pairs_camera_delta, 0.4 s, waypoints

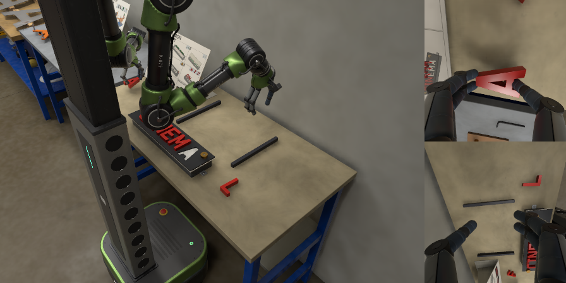R 173 -130 1228, 0 76 65, -77 41 -49, 64, tips 0 -41 145, 12 40 147, -12 40 147. L -422 -331 1809, 1 71 70, -70 50 -50, 57, tips 0 37 145, 12 -37 147, -12 -38 147. Base. Camera 961, 0 -77 -64

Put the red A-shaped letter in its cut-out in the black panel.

R: position x=+1 y=+1 z=-1 rotation rx=+0.1 ry=+0.0 rz=+0.0 grip=+1 thumb thumb_x=+0 thumb_y=+0 thumb_z=+0 index index_x=+0 index_y=+0 index_z=+0 middle middle_x=+0 middle_y=+0 middle_z=+0 | L: position x=+154 y=+1 z=-69 rotation rx=+13.8 ry=+9.5 rz=-2.8 grip=-15 thumb thumb_x=+0 thumb_y=-25 thumb_z=-6 index index_x=+0 index_y=+22 index_z=-4 middle middle_x=+0 middle_y=+23 middle_z=-4 | base forward=+0 left=+0 turn_left=+0.0
